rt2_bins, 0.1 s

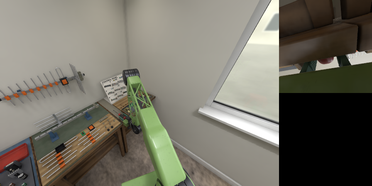R 734 164 6, 83 55 -4, -55 84 0, 44. Base. Camera 25 170 761, 79 -23 -56, -28 -96 0

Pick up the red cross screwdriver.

0 128 128 128 128 128 128 148 128 128 128
